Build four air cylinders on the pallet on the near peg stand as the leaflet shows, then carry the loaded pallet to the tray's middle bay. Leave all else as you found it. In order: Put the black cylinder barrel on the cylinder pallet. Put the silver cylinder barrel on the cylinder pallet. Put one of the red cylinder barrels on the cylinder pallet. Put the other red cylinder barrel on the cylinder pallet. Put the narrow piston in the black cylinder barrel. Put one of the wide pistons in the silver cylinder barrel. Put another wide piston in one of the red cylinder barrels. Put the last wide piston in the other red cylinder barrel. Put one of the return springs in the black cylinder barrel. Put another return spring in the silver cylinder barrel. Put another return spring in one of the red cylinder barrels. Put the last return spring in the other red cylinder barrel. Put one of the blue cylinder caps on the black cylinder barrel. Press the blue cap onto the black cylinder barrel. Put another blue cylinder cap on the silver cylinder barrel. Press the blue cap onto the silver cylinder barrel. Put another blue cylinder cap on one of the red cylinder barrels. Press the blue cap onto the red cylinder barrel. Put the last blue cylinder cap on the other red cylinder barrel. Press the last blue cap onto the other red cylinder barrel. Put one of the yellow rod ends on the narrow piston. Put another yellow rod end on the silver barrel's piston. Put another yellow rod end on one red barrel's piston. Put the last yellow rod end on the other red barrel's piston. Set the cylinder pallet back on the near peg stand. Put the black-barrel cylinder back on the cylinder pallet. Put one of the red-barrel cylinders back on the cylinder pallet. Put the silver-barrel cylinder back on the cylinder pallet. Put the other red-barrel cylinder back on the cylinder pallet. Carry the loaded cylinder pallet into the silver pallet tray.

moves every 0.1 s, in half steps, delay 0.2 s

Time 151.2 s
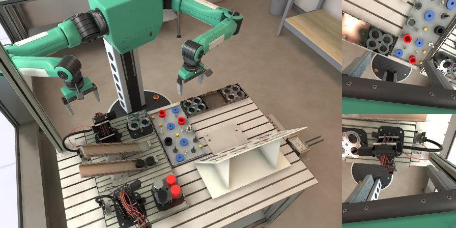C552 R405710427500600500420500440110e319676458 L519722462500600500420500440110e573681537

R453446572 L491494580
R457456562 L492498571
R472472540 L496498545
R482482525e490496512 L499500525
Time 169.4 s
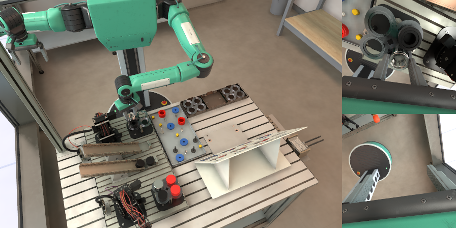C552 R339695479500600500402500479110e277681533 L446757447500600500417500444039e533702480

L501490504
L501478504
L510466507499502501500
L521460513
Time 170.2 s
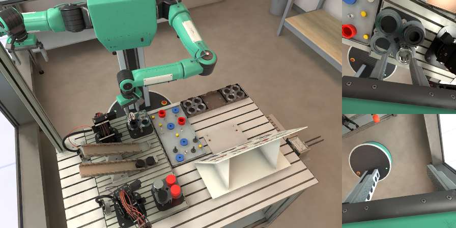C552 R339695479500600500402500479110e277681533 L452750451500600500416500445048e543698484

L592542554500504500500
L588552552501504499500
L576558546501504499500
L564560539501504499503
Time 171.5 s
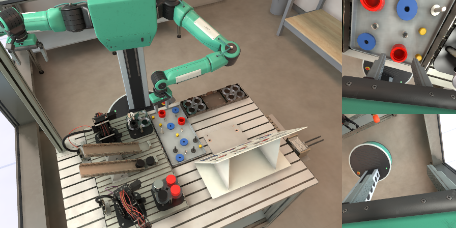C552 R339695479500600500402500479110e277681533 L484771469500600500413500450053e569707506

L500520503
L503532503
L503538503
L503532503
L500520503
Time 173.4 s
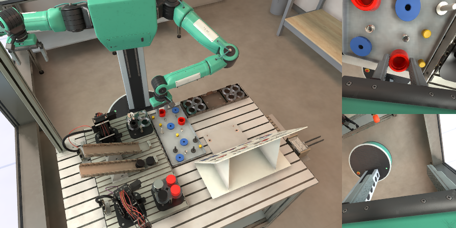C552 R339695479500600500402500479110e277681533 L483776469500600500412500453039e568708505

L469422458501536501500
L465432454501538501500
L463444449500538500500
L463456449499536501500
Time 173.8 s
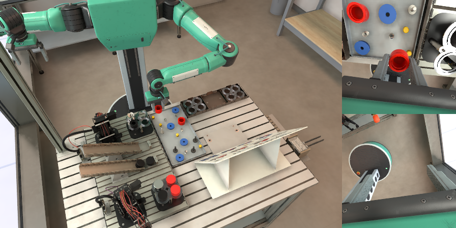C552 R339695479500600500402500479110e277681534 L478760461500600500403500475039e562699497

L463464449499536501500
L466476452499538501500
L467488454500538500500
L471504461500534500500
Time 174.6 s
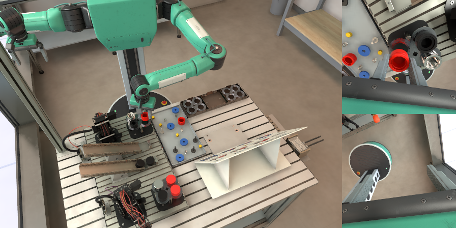C552 R339695479500600500402500479110e277681533 L464753441500600500404500527039e546695485

L501504501500502500500
hold
L501498501
hold
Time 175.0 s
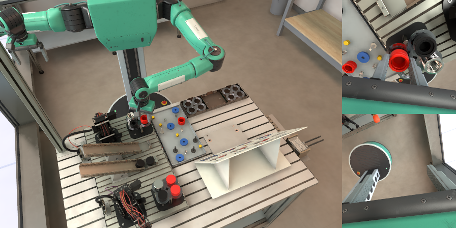C552 R339695479500600500402500479110e277681533 L463755441500600500405500531039e546696485

L503500503
L503504503
L503506503
L501508501
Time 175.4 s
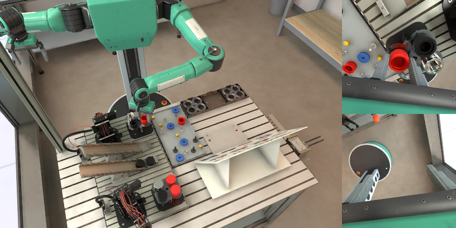C552 R339695479500600500402500479110e277681533 L464756441500600500405500531039e546696485

L501508501
L500506503
L501502504
hold
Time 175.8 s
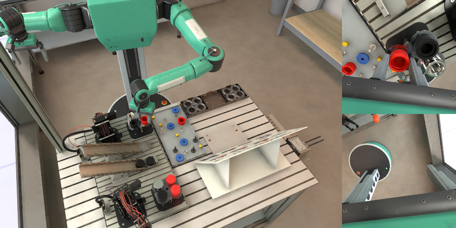C552 R339695479500600500402500479110e277681533 L464758441500600500405500531039e546697485

hold
L501502501500500500510
L501502501500500500506
hold
hold
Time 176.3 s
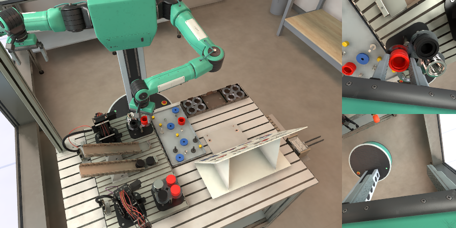C552 R339695479500600500402500479110e277681533 L464758441500600500405500531049e546697485

L501494504
L501484504
L501472501
L504458502
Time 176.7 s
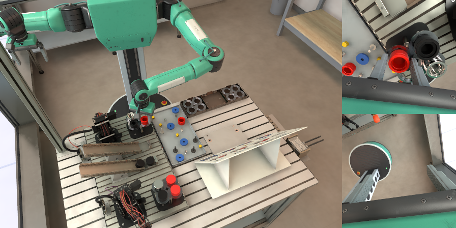C552 R339695479500600500402500479110e277681533 L464758441500600500405500531045e546696485

L511454506
L531468512500504500500
L555490520500506500500
L580510526500506500500
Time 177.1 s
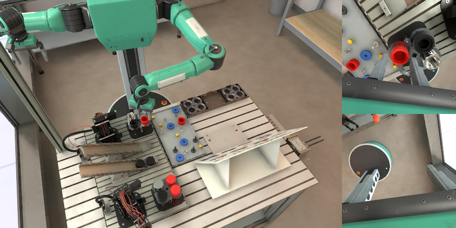C552 R339695479500600500402500479110e277681533 L465750441500600500405500531045e549692486

L595524531501508501503
L601532534501508501500
L601538534500506500500
L597544533500506500500
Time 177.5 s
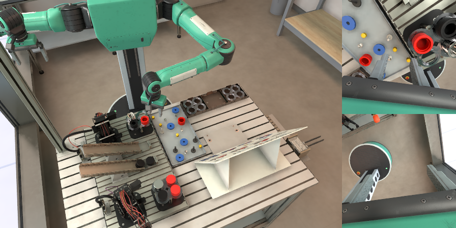C552 R339695479500600500402500479110e277681533 L482753447499600500407499537048e565694498

L592548531500508500500
L581552528500506500500
L566552523501506499500e533508543
L541542514
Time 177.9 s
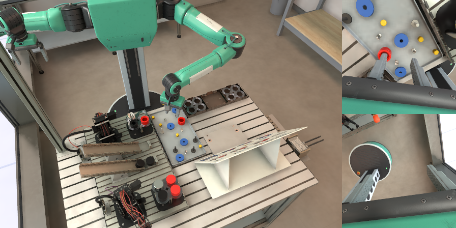C552 R339695479500600500402500479110e277681534 L503763454499600500409499541048e577697512

L520526506499502499500
L506512503
hold
hold
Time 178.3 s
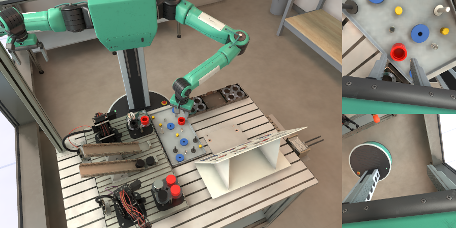C552 R339695479500600500402500479110e277681533 L510771456500600500410500544048e580698516

L500500503
L500508503
L500520503
L501532501
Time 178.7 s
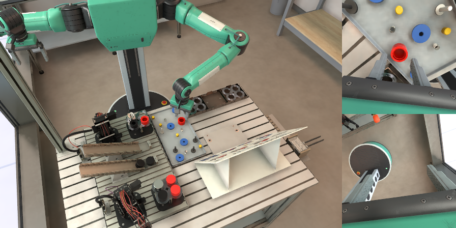C552 R339695479500600500402500479110e277681533 L510772456500600500410500544048e580698516

L501538501
L501532501
L501518501
L501508501
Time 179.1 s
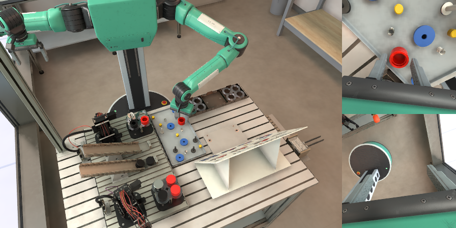C552 R339695479500600500402500479110e277681533 L510779456500600500410500544048e579702516

hold
hold
L501500501500500500480
hold
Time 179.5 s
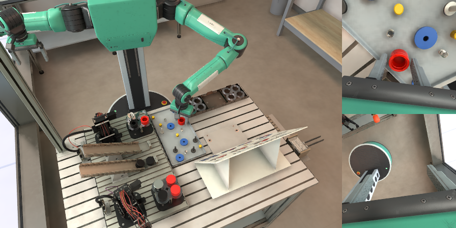C552 R339695479500600500402500479110e277681533 L510780456500600500410500544048e578702515

hold
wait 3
L500488503
L497476503
L487456501500496500500
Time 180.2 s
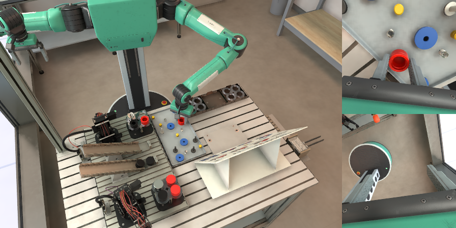C552 R339695479500600500402500479110e277681533 L510780456500600500410500544039e578702515

L469440499500494500500
L445432497500494500500
L428434496500492500500
L417440496500492500500
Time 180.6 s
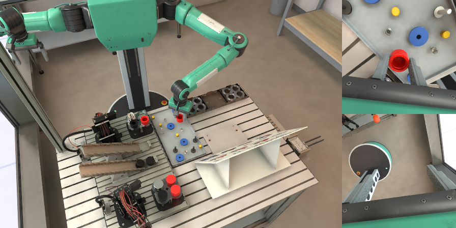C552 R339695479500600500402500479110e277681533 L505770456500600500409500541039e576698511

L414444496500492500500
L411450496501490501500
L408454496500490503500
L405460496499490501500
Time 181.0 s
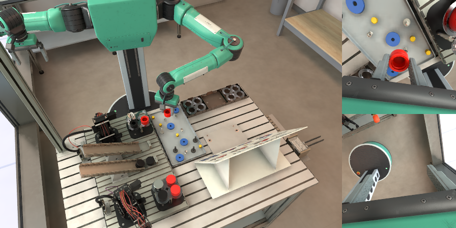C552 R339695479500600500402500479110e277681533 L487758454500600500406500535039e566696499

L408466496500490500500
L419476496500492500500
L435488498499492501500
L459508500499494501500
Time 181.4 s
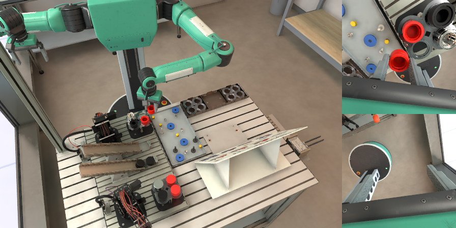C552 R339695479500600500402500479110e277681533 L469750453500600500404500529039e555694490

L482524501
L496530501
L499524501
L500514503
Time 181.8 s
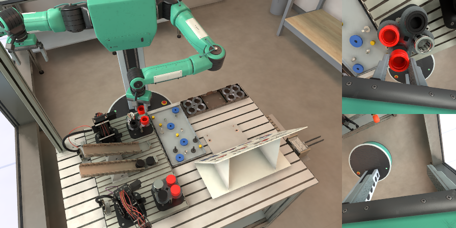C552 R339695479500600500402500479110e277681533 L459753452500600500403500525039e547697485

hold
L503498503500498500500
hold
hold
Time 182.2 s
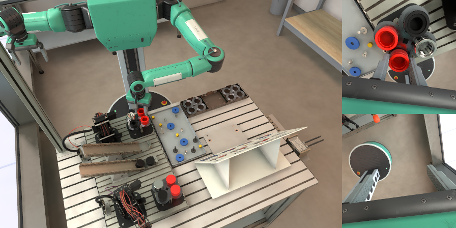C552 R339695479500600500402500479110e277681533 L459755452500600500403500525039e546698485

hold
L501500501
L501504501
L501508501
L501508501
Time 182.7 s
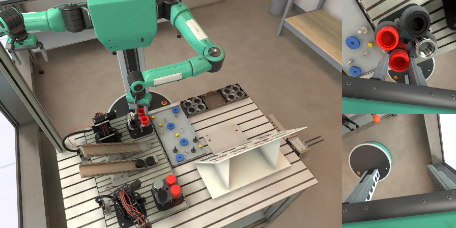C552 R339695479500600500402500479110e277681533 L459756452500600500403500524039e546698485

L501508501
L500506503
hold
hold
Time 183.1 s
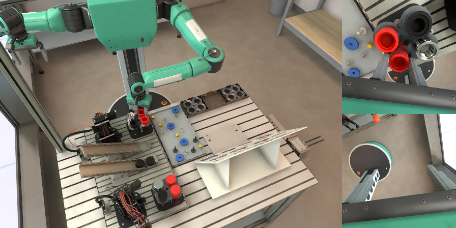C552 R339695479500600500402500479110e277681533 L459758452500600500403500524039e546699485

L503502503
hold
hold
L501498501
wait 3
L501498504500500500510
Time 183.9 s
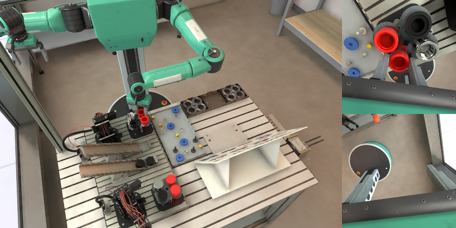C552 R339695479500600500402500479110e277681533 L459758452500600500403500524039e546699485

L503498503500500500506
hold
L501492501
L500480503
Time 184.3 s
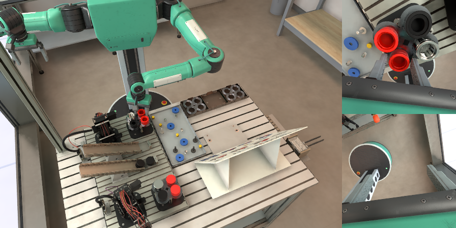C552 R339695479500600500402500479110e277681533 L459758452500600500403500524045e546699485

L501458501499496501500
L506434500500490500500
L516434496500480500500
L526448489500470500493
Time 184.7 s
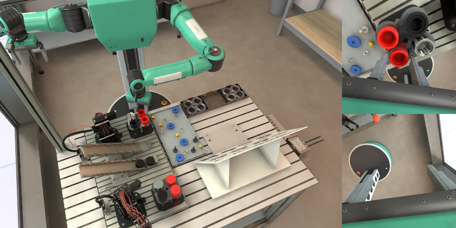C552 R339695479500600500402500479110e277681533 L459749452500600500402500521045e547695485

L536472485500464500500
L542490483500462500492
L543510481500462500500
L544522480500462500493
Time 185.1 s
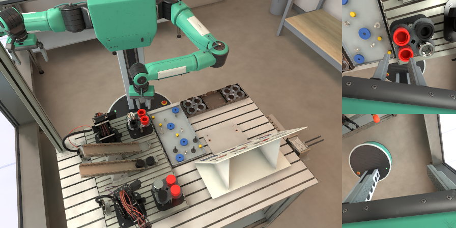C552 R339695479500600500402500479110e277681533 L466742448500600500400500496032e551691487

L544534480500462500500
L544544480499462499496
L543556481499462499500
L542566483500462500500
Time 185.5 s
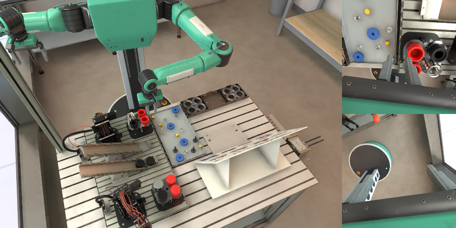C552 R339695479500600500402500479110e277681533 L475750444500600500405500467021e556695491

L536572485500464500500
L529574490499468501500
L519562493497476500500
L510542499499486499500
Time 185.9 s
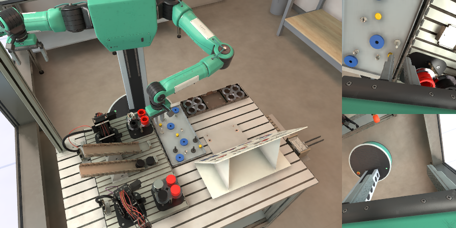C552 R339695479500600500402500479110e277681533 L483765440500600500417500444021e558703495

L504520502500494500500
L501506501
hold
hold
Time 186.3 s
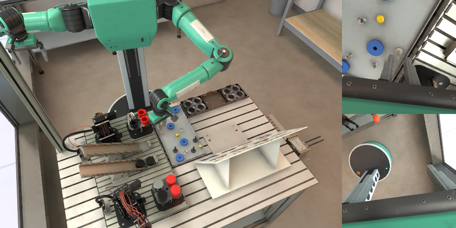C552 R339695479500600500402500479110e277681533 L484771440500600500421500438021e558706495

L501504504
L501512504
L503522503
L501526501
L500520503
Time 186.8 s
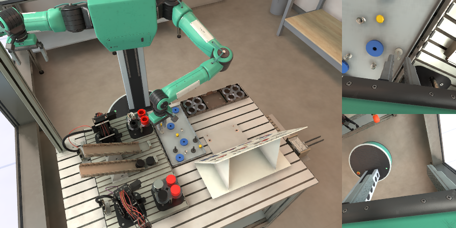C552 R339695479500600500402500479110e277681533 L484773440500600500421500438021e558707496

L501512501
L501506501
hold
hold
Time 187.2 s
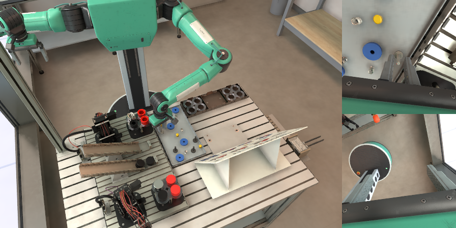C552 R339695479500600500402500479110e277681533 L484777440500600500421500438021e557709496

L503498503500500500479
hold
hold
hold
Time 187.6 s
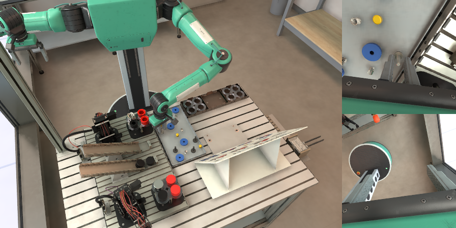C552 R339695479500600500402500479110e277681533 L484777440500600500421500438007e558709496

hold
hold
L500488503
L499472501
L497446500
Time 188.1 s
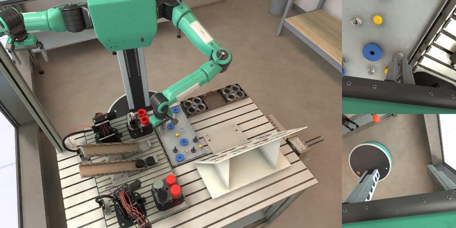C552 R339695479500600500402500479110e277681533 L484777440500600500421500438007e558708496

L493424501
L482408501
L470402498
L452406496
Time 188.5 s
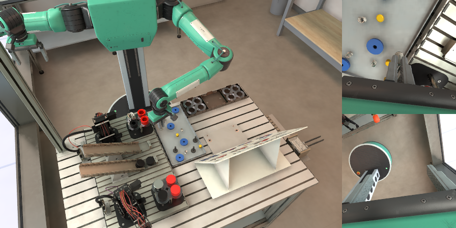C552 R339695479500600500402500479110e277681533 L483765440500600500421500438007e558702494

L434416494
L417438493
L407462492
L410490492
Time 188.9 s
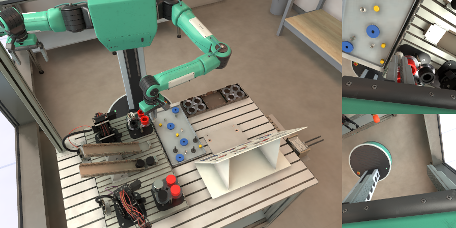C552 R339695479500600500402500479110e277681533 L471746438500600500421500438007e548694486

L422510493
L449520496
L476520501
L494512503
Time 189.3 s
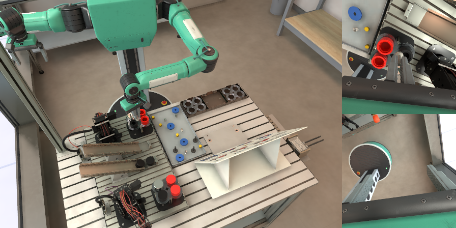C552 R339695479500600500402500479110e277681533 L452745436500600501421501438007e534694479

hold
hold
hold
L499500501
